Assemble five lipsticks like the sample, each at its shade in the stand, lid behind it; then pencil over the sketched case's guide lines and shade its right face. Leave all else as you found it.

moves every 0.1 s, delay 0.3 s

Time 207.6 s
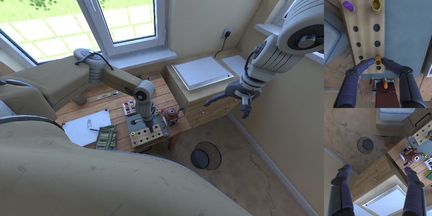C558 R565594306500600500408500538126t500426646i500574647e600514268 L483656313500600500464500593012t500515646i500486647e440559328

L498480505
L496484513
L492491522
L491496527
L491499529
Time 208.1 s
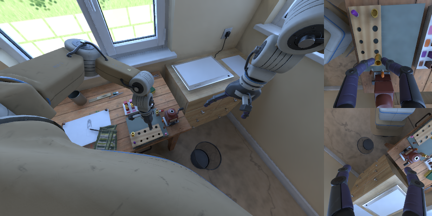C558 R565594306500600500408500538126t500426646i500574647e600514268 L483645315500600500464500593012t500515646i500486647e438553330

L491499530
L490499530
L491498529e497493501
L491498528
L492498528
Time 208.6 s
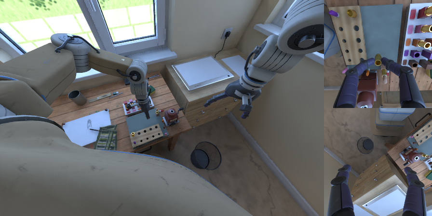C558 R565594306500600500408500538126t500426646i500574647e600514267 L478644329500600499464500593012t500515646i500486647e432549331

L492497528
L492497527
L490498529t500495499i500507498
L490500529t500496499i500506498
L491503527
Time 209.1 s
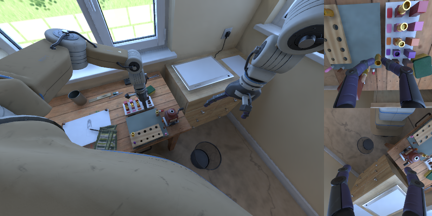C558 R565594306500600500408500538126t500426646i500574647e600514267 L473644347500600499464501593012t500515646i500486647e430546331

L493503520
L497502508
L500502500501500501500
L500502498
L500501499
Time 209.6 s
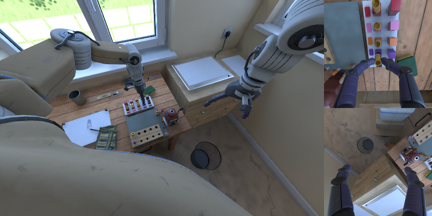C559 R565594306500600500408500538126t500426646i500574647e600514267 L469645361500600499464501593012t500515646i500486647e433547331

L500501499
L500501498
L501501498
L501500498
hold
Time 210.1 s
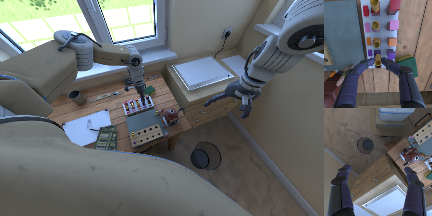C559 R565594306500600500408500538126t500426646i500574647e600514267 L469647361499600500464500593012t500515646i500486647e434548331

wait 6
L500498498
L500498497
L500499497
L500500497
L500501498
L500501498
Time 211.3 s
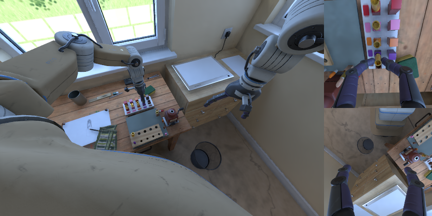C559 R565594306500600500408500538126t500426646i500574647e600514267 L469648360499600500464500593012t500515646i500486647e434548331

L501501498
L501501499
L500501499
L500501498
hold
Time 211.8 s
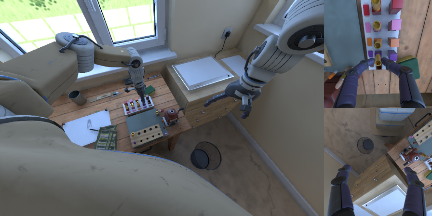C559 R565594306500600500408500538126t500426646i500574647e600514267 L469649360499600500464500593012t500515646i500486647e434549331

hold
hold
Lt500494497i500509497
Lt500493497
Li500510497
hold
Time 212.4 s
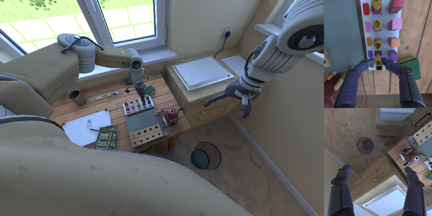C558 R565594306500600500408500538126t500426646i500574647e600514267 L469650360499600500464500593012t500515646i500486647e435550331

L500499499
L500500499
L500501499
L500502499t500493498i500511496
L500502498t500492497i500513495
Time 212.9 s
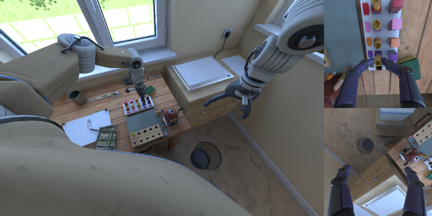C558 R565594306500600500408500538126t500426646i500574647e600514267 L469650360500600500464500593012t500514646i500486647e435550331

L500502498t500490497i500515494
L500502498t500489496i500517493
L500503498t500488495i500518492
L499504498t500487495i500520491
L499504498
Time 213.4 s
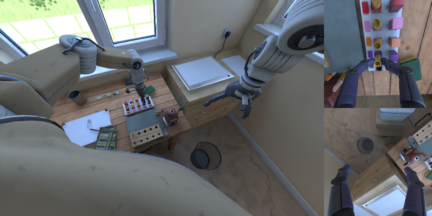C558 R565594306500600500408500538126t500426646i500574647e600514268 L469651361499600500464500593010t500513646i500486647e436550331

L499504499
L499505498
hold
L500502498
hold
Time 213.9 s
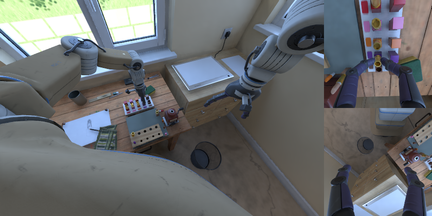C557 R563592307500600500408500539126t500426646i500574647e596512269 L467650363499600500465500594010t500513646i500487646e433549333

hold
L500498499
hold
hold
hold
hold
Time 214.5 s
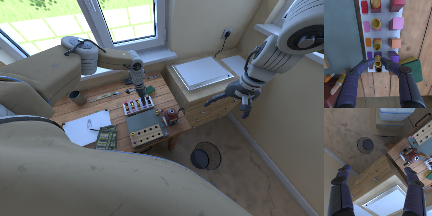C557 R563592307500600500408500539126t500426646i500574647e596512269 L467650363499600500465500594010t500513646i500487646e433549333

L500498498
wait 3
Lt500490496i500516494
Lt500496498i500506498
Lt500501500i500499500
Lt500503500i500497500
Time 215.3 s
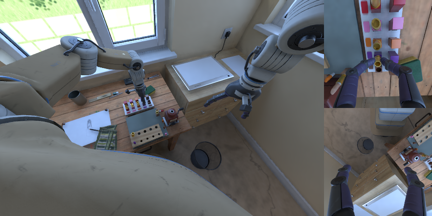C559 R565594306500600500408500538126t500426646i500574647e600514267 L469652360499600500464500593009t500513646i500487646e436551331

Lt500505500i500495500
hold
Li500498500
Li500499500
hold
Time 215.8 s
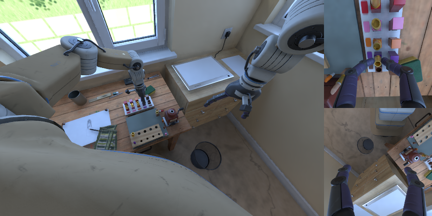C558 R565594306500600500408500538126t500426646i500574647e600514267 L469652360499600500464500593016t500516646i500484647e436551331

hold
L500491499
L499483498
L498480493
L497482487
L495488478
